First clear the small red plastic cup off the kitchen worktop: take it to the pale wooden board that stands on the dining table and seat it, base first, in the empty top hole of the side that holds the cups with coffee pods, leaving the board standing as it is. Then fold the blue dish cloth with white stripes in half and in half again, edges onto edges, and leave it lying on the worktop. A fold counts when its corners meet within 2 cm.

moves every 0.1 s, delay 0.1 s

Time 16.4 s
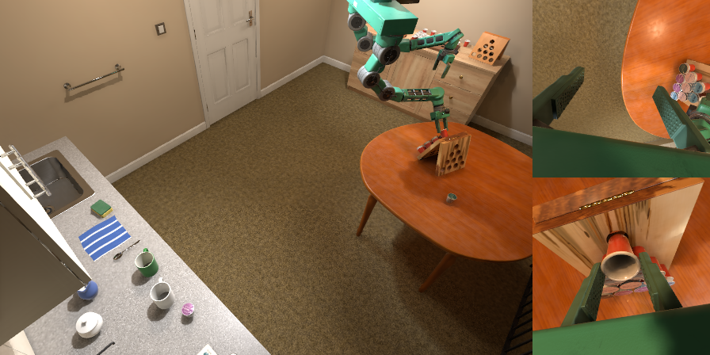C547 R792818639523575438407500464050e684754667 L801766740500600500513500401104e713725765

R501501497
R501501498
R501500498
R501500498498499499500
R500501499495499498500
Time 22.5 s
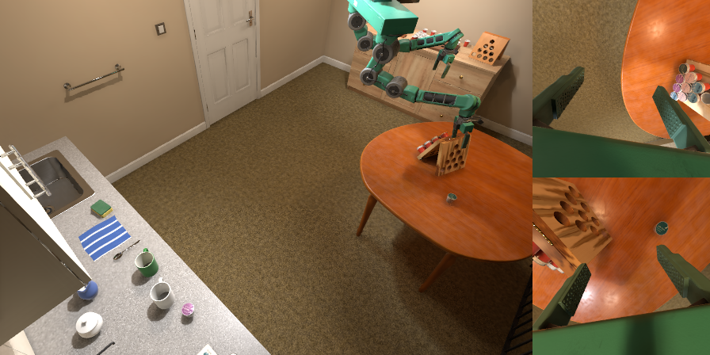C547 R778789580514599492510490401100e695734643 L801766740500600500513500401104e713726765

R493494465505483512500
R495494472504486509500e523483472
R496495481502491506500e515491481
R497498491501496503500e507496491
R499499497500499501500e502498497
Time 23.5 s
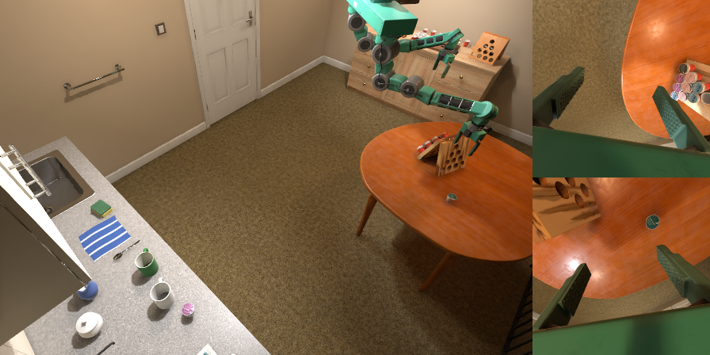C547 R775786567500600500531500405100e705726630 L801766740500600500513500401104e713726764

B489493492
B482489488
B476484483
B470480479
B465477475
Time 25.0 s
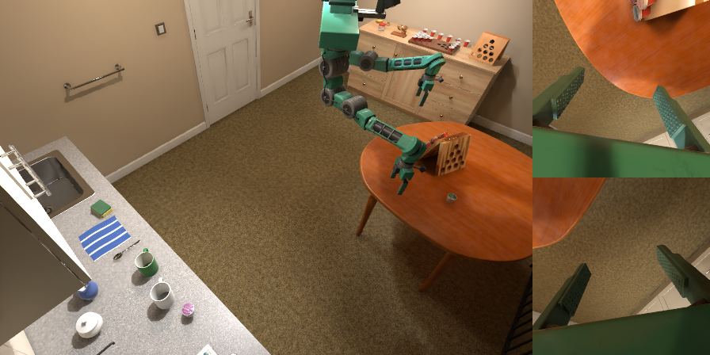C547 R648786494500600500498500400100e603726578 L730766648500600500479500402104e655726701

B442464460
B444465461
B447467462
B451469465
B456471468
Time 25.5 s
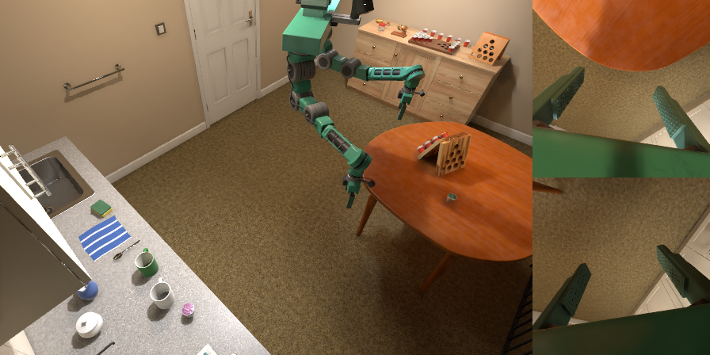C547 R587786477500600500484500401100e555726566 L691766618500600500465500406104e624726681

B460474472
R501500500 B466478476
B471481479
B477485483
B483489488
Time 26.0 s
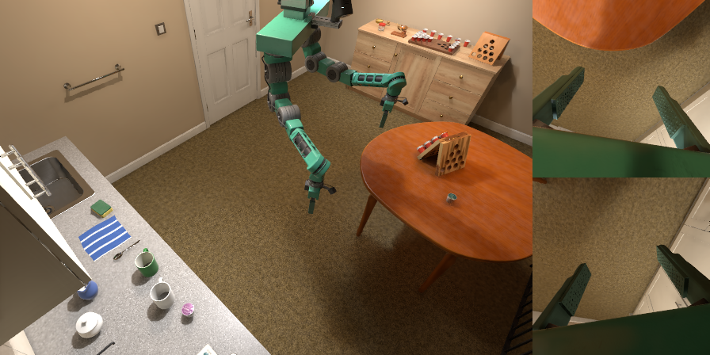C547 R549786471500600500475500403100e525726563 L665766602500600500457500410104e604726671

B490493493
B496496497
B498496497
B496491494
B492483489
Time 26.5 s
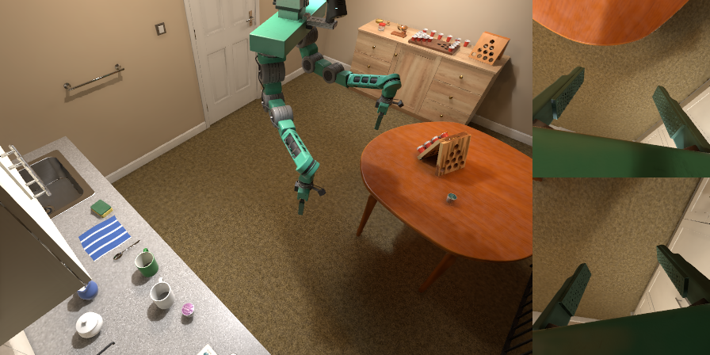C547 R541787469500600500473500404100e518726561 L659766598500600500455500411104e600726668

B489476485
B486469481
B483463477
B480457473
B477453470
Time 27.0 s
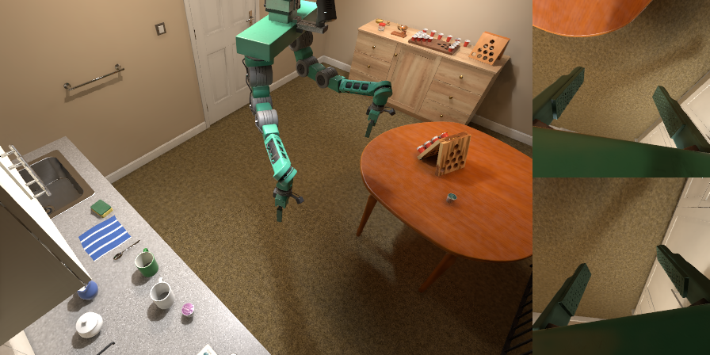C547 R510786457500600500465500406100e495726551 L638766576500600500448500414104e585726651

B475448466
B473445464
B472442462
B471439461
B470438460
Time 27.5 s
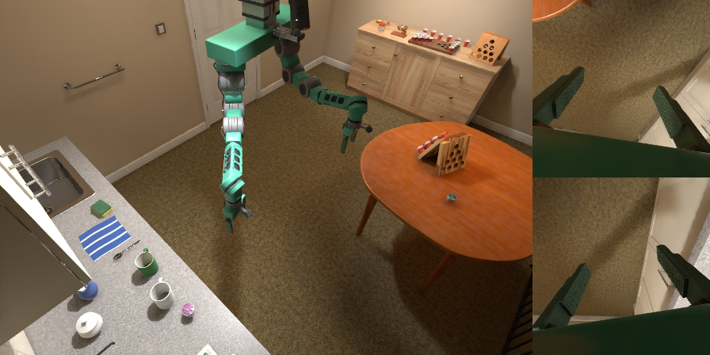C547 R454786443500600500453500412100e452726537 L598766543500600500437500422104e555726624

B469436459
B468436459
B468436459
B469437459
B471440461
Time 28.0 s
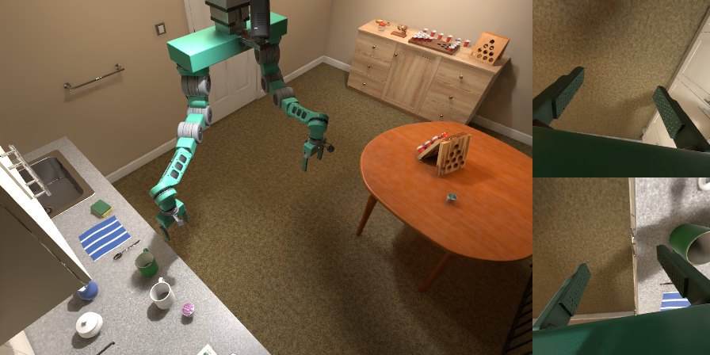C547 R389786435500600500440500420100e402726529 L546766512500600500426500433104e516726599

B473443463
B474445465
B476449467
B478454470
B480460474
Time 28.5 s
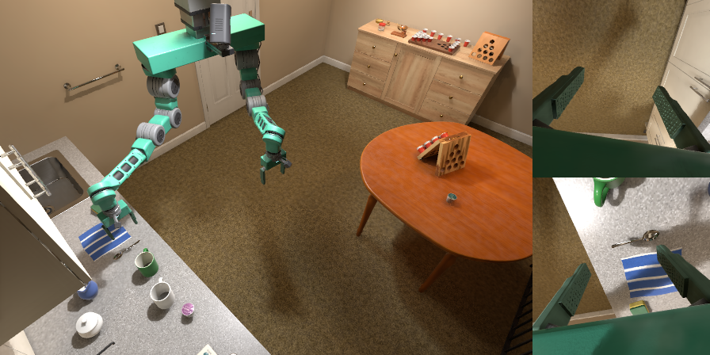C547 R335786437500600500430500429100e360726528 L500766492500600500418500443104e483726582

B483465478
B487471482
B490478485
B493485490
B496492495
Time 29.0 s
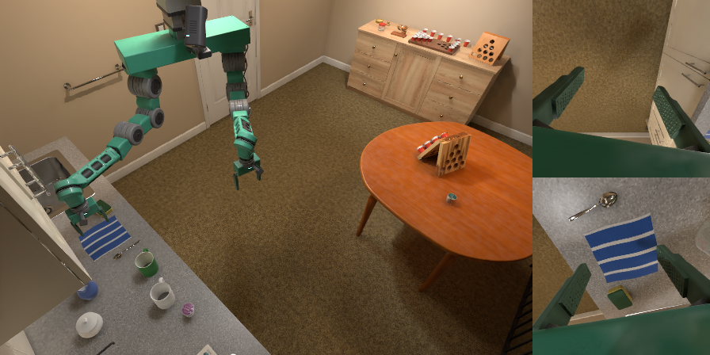C547 R308786441500600500425500433100e339726530 L477766485500600500414500449104e465726576

hold
hold
hold
hold
hold
R500510505500500500460e501510505 Le500499500
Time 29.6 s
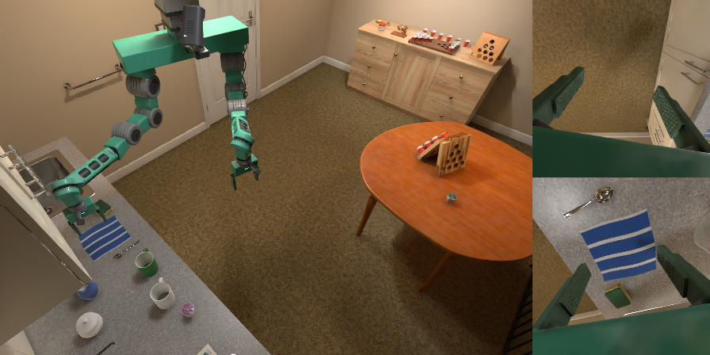C547 R307786441500600500425500434100e338726530 L476766485500600500414500449104e464726576

R499522511500499500460
R498535518500498500460
R498539519
R498543521500499500460
R498544521501498500461
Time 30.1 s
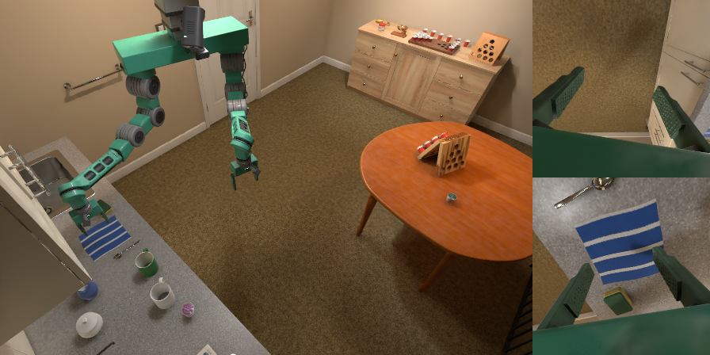C547 R306801448500600500427500432079e339736538 L476766485500600500414500449104e464726576

R498540518
R498536514500499500500
R499531511
R499526507
R500523504
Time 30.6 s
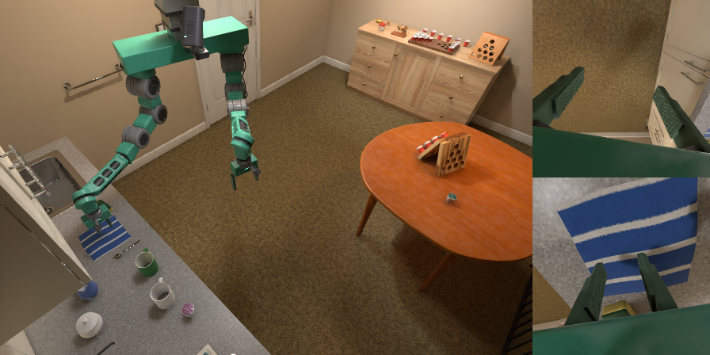C547 R306821456500600501428501431045e340743543 L476766485500600500414500449104e464726576

R500520502
R500513501
hold
hold
hold
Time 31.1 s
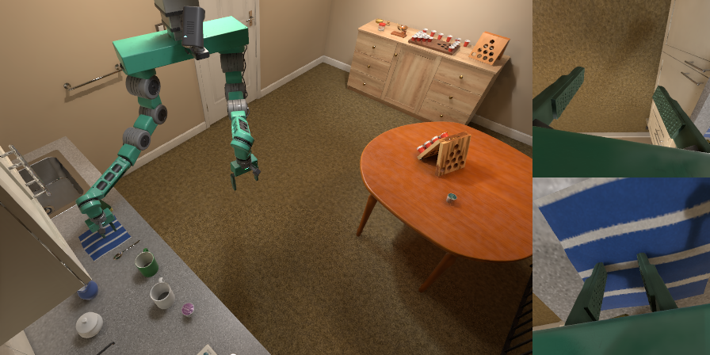C547 R305828457500600500428500431045e340745543 L476766485500600500414500449104e464726576

hold
hold
R501500500
hold
R501500500
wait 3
R500501500
R500502500
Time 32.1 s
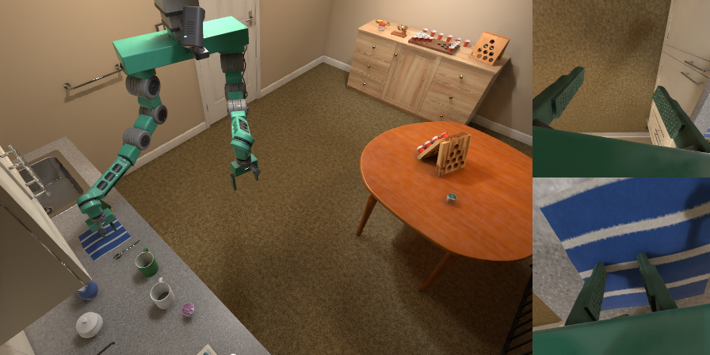C547 R306828457500600500428500431045e340745543 L476766485500600500414500449104e464726576

R500503500
R500503500
R500503500
R503503502
R507502506
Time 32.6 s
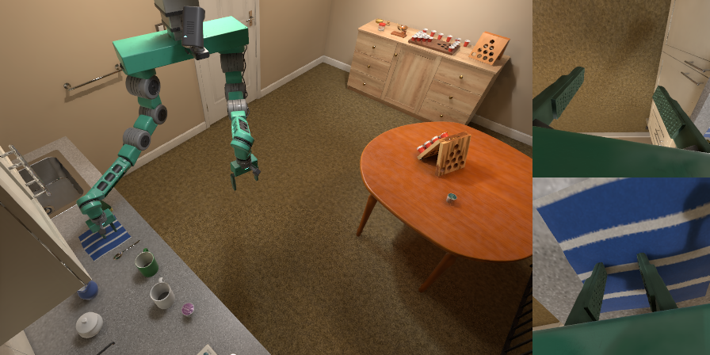C547 R306829457500600500428500431045e340745543 L476766485500600500414500449104e464726576

R513503511500499500500
R518503516
R521503519500499500500
R522503520
R522503520501499500500
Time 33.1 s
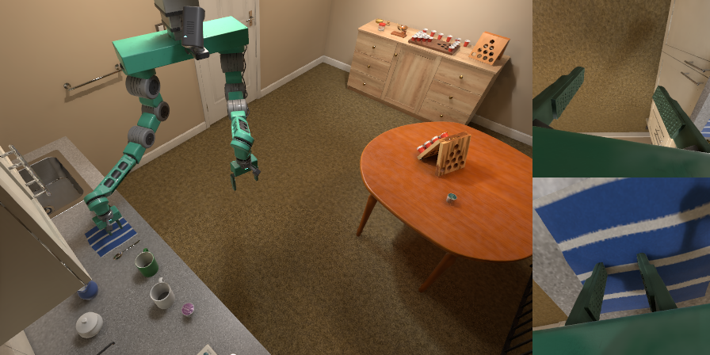C547 R314829463500600499429499430044e346748553 L476766485500600500414500449104e464726576

R522503521
R522503520500499500500
R523503520
R520503518
R515504515501499499500
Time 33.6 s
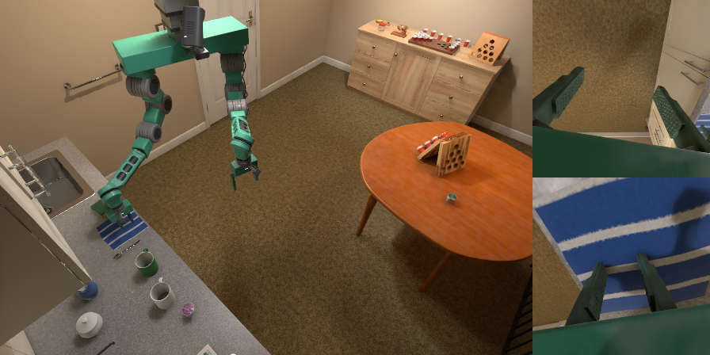C547 R325829473499600499430499429044e351750564 L476766485500600500414500449104e464726576

R510503510
hold
hold
hold
hold
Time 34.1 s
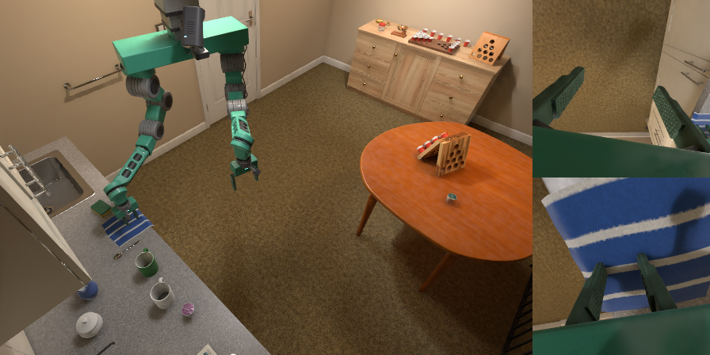C547 R328829476500600500431500428044e351750566 L476766485500600500414500449104e464726576

R502490502
R504482505499500501500
R505482509493500507500
R507490516487500513500
R511496522482500517500
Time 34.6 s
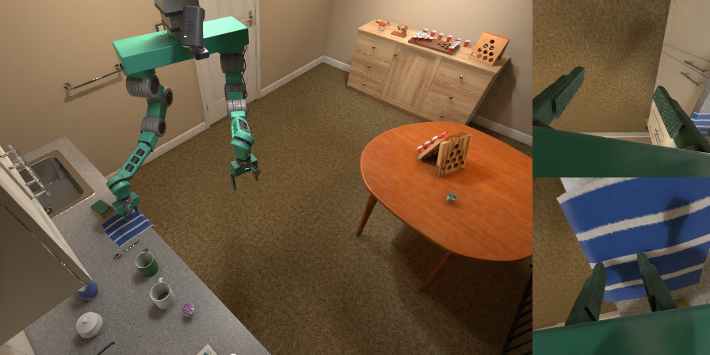C547 R330823480490599491431487429045e354749578 L476766485500600500414500449104e464726576

R512498523479500520500
R513498525478500521500
R513498524478500521500
R509502519477500520500
R506506513477500521500
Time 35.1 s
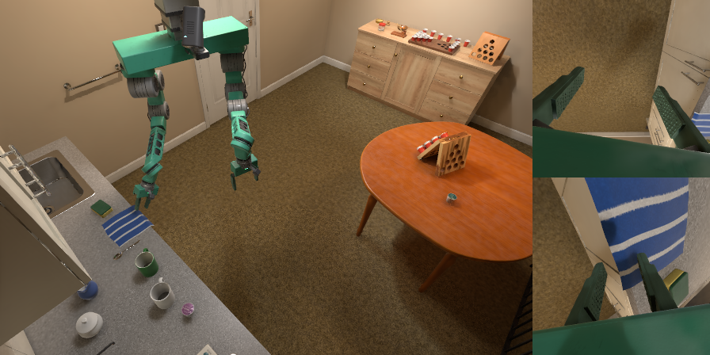C547 R337822492456578456446438444045e349748610 L476766485500600500414500449104e464726576

R503512507477500521500
R501516501477499521500
R499515497480499518500
R497510494484499514500
R493505490490500509500
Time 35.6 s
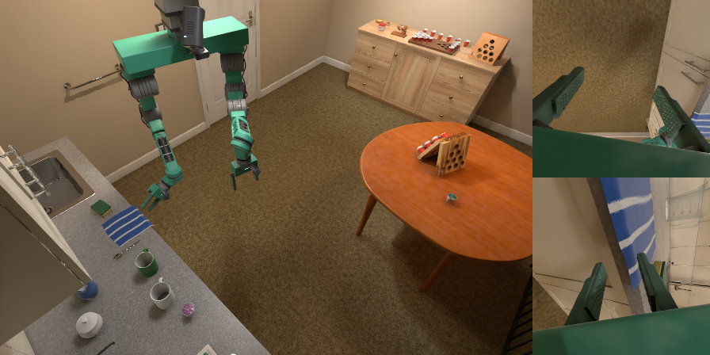C547 R337829493436538434473408473045e339756607 L476766485500600500414500449104e464726576

R488502488
R486499485
R486498487
R492498492
R497499497
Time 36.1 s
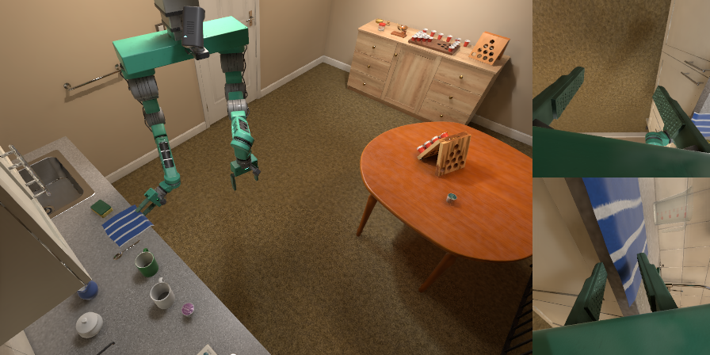C547 R330829487434534433476406476045e345758605 L476766485500600500414500449104e464726576

hold
hold
R500500500500500500460
R500500500500500500460
R500500500500500500460
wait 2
R500500500500500500460
hold
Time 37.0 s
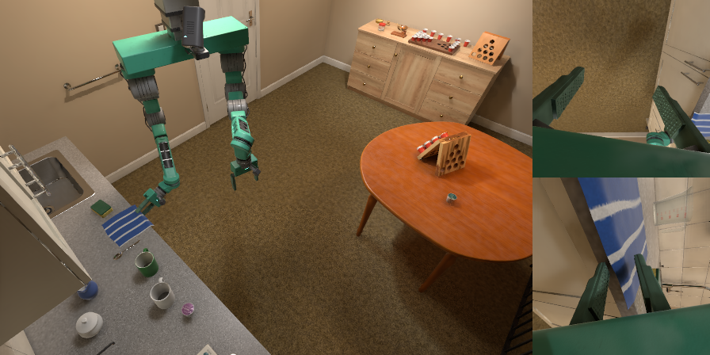C547 R330828486435534433476406476029e345758605 L476766485500600500414500449104e464726576

hold
hold
hold
hold
hold
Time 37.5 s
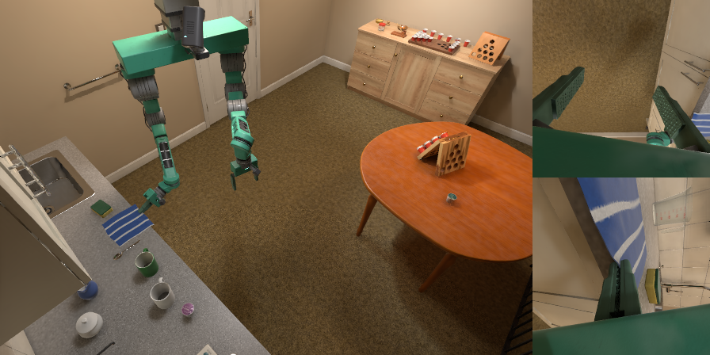C547 R330828486435534432476406476002e345758605 L476766485500600500414500449104e464726576

R500502501503500497500
R500501500509500492500
R499500500515500487500e507493509
R498499499519500483500e512498511 Le500499500
R499497499521500480500
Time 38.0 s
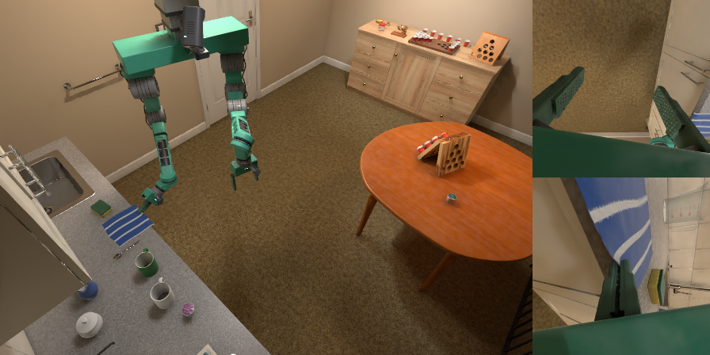C547 R330828486440552439464415462002e348756609 L476766485500600500414500449104e464726576

R500495498522500478500
R500496499522499478500
R501498499523499479500
R502499500523499479500
R502498499523500478500
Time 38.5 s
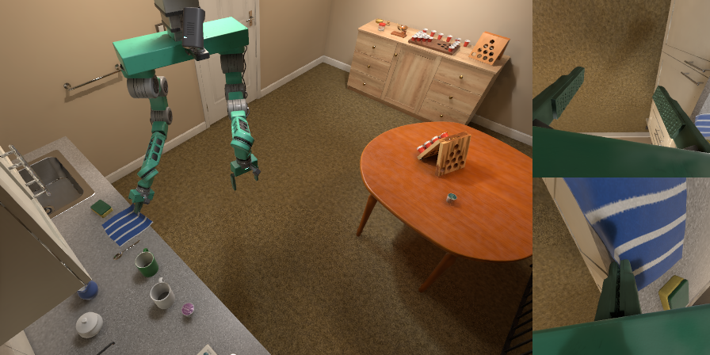C547 R330826486468589467438454436002e356755597 L476766485500600500414500449104e464726576

R501497500523500478500
R500496500523500479500
R499497500523500479500
R498497499523500479500
R497496497522499480500
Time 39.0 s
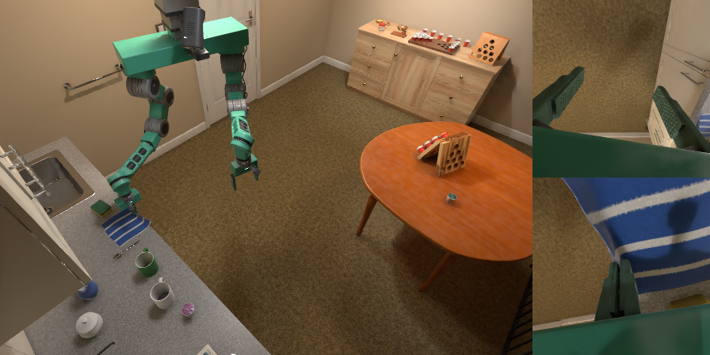C547 R330825485507599507431510428002e351753568 L476766485500600500414500449104e464726576

R496496495521499481500
R494496493519500482500
R491497490516501485500
R490498490512500490500
R494498494506500495500
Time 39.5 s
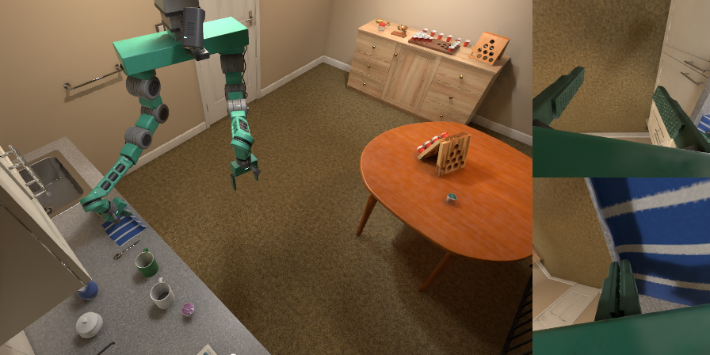C547 R326823482538584539442554440002e337743539 L476766485500600500414500449104e464726576

hold
hold
hold
hold
hold
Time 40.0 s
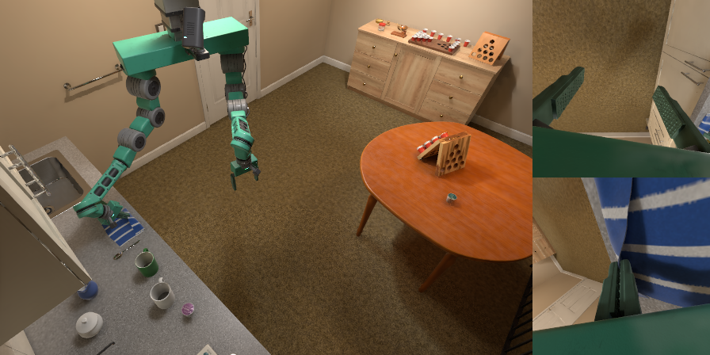C547 R325823481540582541443557441002e337742537 L476766485500600500414500449104e464726576

hold
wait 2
R498501499499500500500
R491502491497500503500
R483504482494500505500
R478504476492500507500
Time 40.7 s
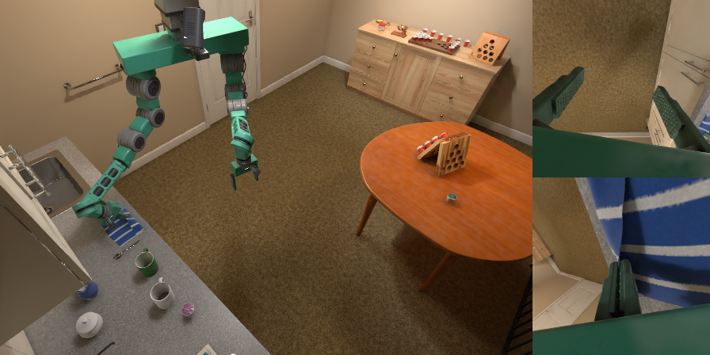C547 R322824477537585538441553439002e336743536 L476766485500600500414500449104e464726576

R476505476492500508500
R476506475492500508500
R476506474492500507500
R478506477494500506500
R482506481495500504500
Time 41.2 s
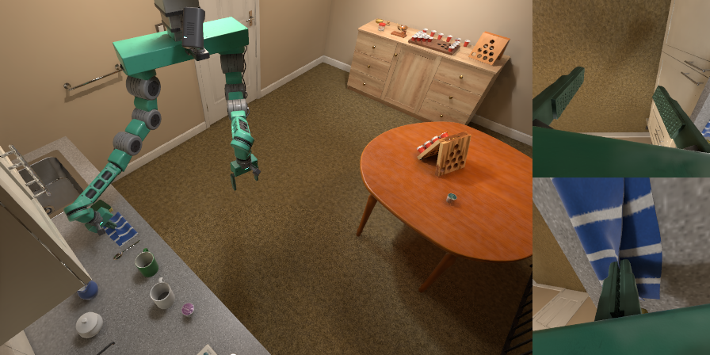C547 R309827464526593527436537433002e332743530 L476766485500600500414500449104e464726576

R489504488497500502500
hold
hold
R501500501
hold
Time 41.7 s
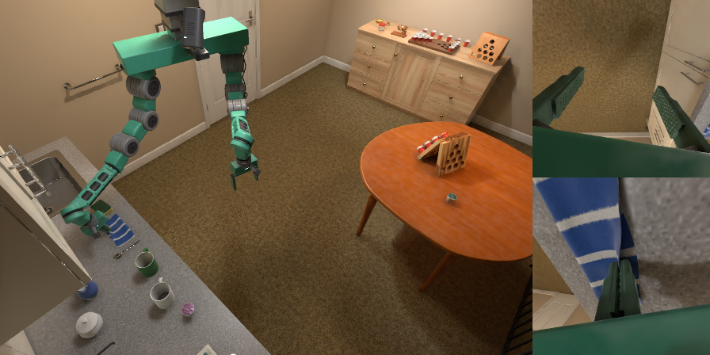C547 R307828462524594524435534432002e331742528 L476766485500600500414500449104e464726576

hold
R500500500500500500514
R499499499
hold
R499498499
R499497499
R497494497500500500540
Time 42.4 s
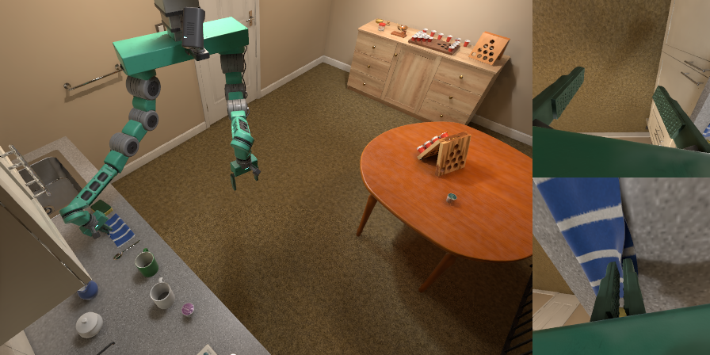C547 R306827461524594524435534432016e330741528 L476766485500600500414500449104e464726576

R494488494500500501540
R493483492499500502540
R495476493494500506540
R499470496490500510540
R503473500491508511540
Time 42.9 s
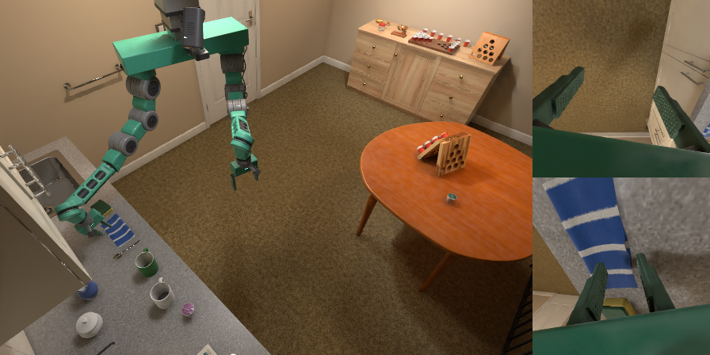C547 R304818458518597519433526430051e333742533 L476766485500600500414500449104e464726576

R504482500496521508540
R504490500499530505536
R505492500500532504500
R506492500500533504500
R506492500500533504500
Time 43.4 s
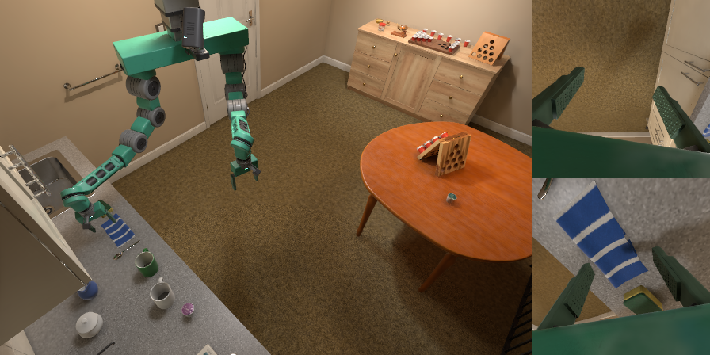C547 R306810458510599507407512465096e338747540 L476766485500600500414500449104e464726576

R506492501500533503500
R506492501500533503500
R506491501500533504500
R507492501500533504500
R507492502500532504500
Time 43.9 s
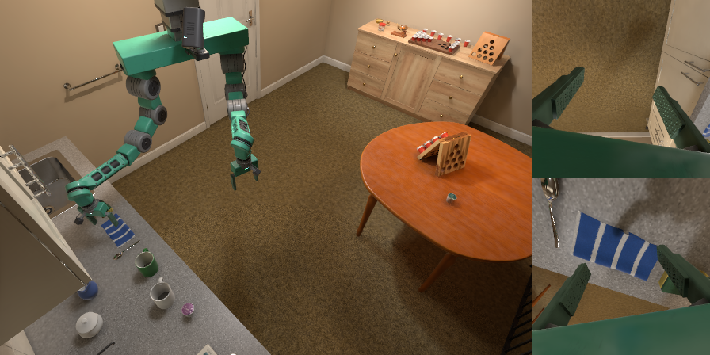C547 R309805458506600502404505526100e341751545 L476766485500600500414500449104e464726576

R506492502500532504500
R505492501500528503500
R503494501500521502500
R502497500500512501500
R501500500501505501500
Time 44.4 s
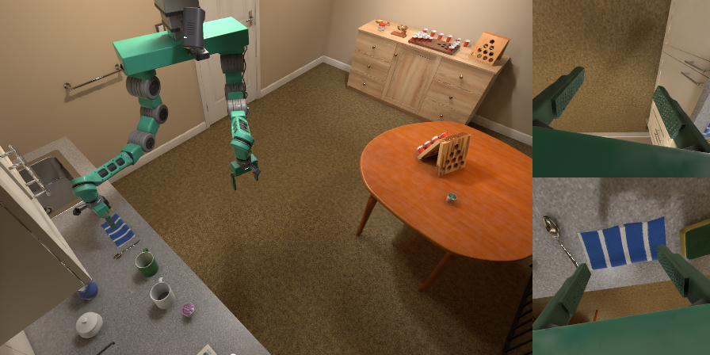C547 R312801459500600500427500568100e343753547 L476766485500600500414500449104e464726576

R501500500
R500500500500500500500
hold
hold
hold
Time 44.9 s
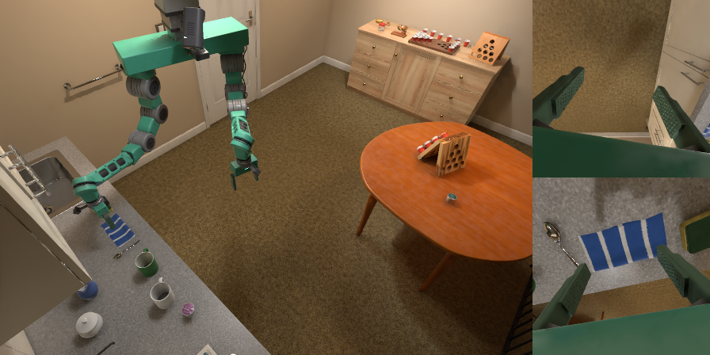C547 R312802459500600500429500570100e343753547 L476766485500600500414500449104e464726576

R506512499500500500460
R511525498500499500460
R514535498500499500460
R513536497
R511535497
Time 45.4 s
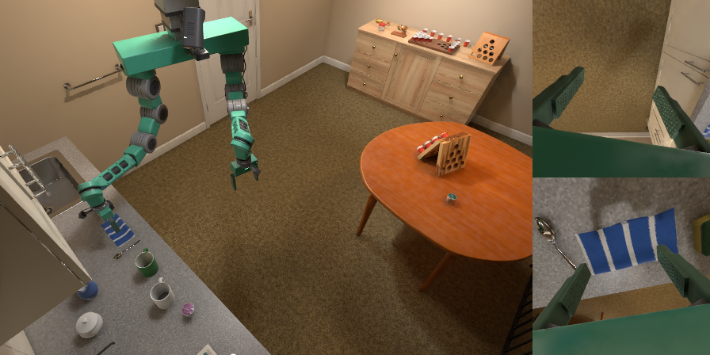C547 R316813458500600501428499569097e345756548 L476766485500600500414500449104e464726576

R507530498499500500460
R503525499499500500460
R502521500
R501514500
hold
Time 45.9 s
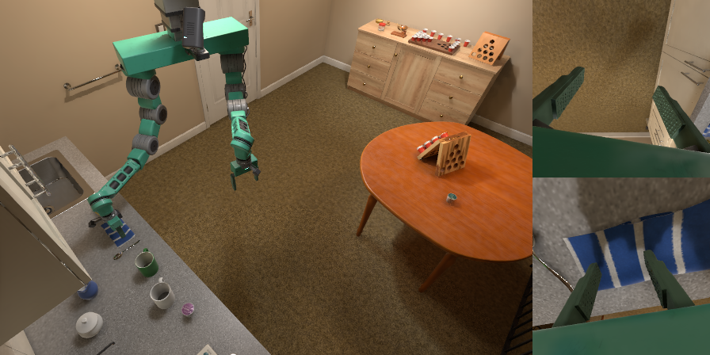C547 R319827458500600500428500569054e346759548 L476766485500600500414500449104e464726576

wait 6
R499500500
hold
hold
hold
hold
R500501500
R500502500
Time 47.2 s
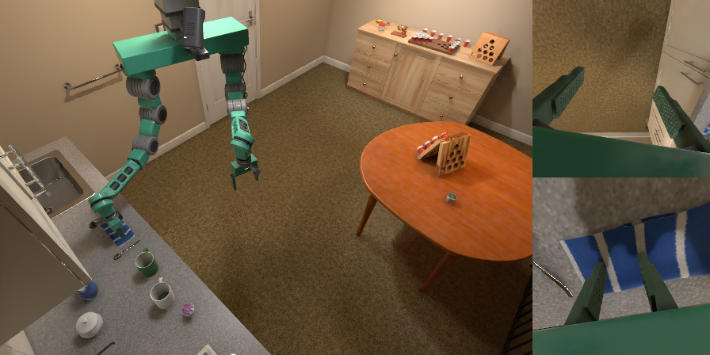C547 R319827457500600500428500569045e346759548 L476766485500600500414500449104e464726576

R500503500
R500503500
R500503500
R501502501500498500500
R502502502500494500500
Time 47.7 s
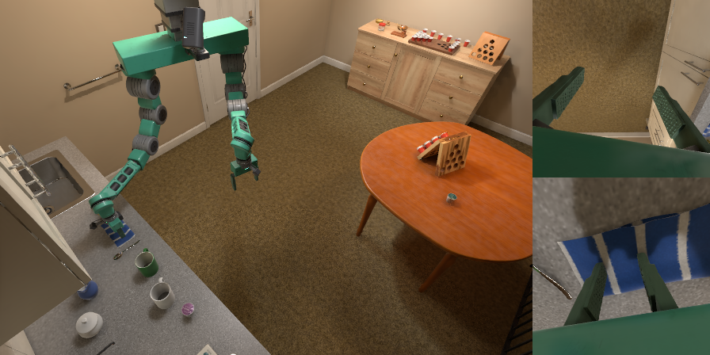C547 R319829457500600500428500569045e346759548 L476766485500600500414500449104e464726576

R504503504500490500500
R506503506500486500500
R507503508500483500500
R506503509500482500500
R506503509501482500500
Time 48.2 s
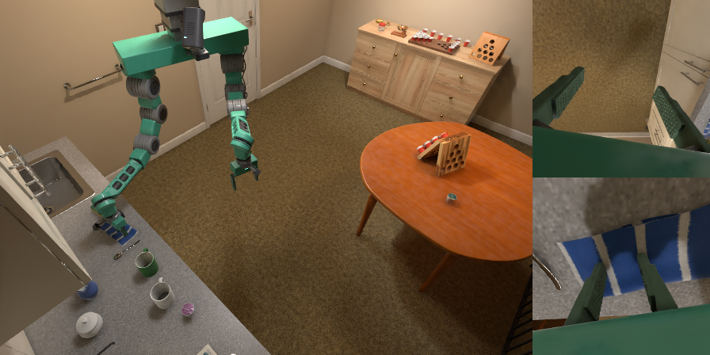C547 R321829459500600499414500551045e347760551 L476766485500600500414500449104e464726576

R506503509501482499500
R506503509501482499500
R505503510501482500500
R506503510500482500500
R506503510500482500500
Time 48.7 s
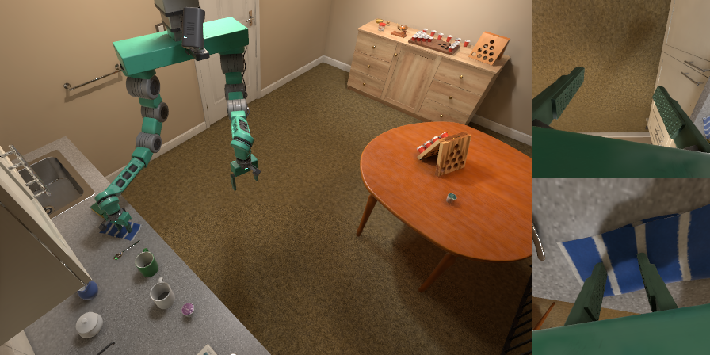C547 R324829463500600500402500520045e348761555 L476766485500600500414500449104e464726576

R505503509501482500500
R504503509501482500500
R504503510501482499500
R505503510501482499500
R504503510500483500500
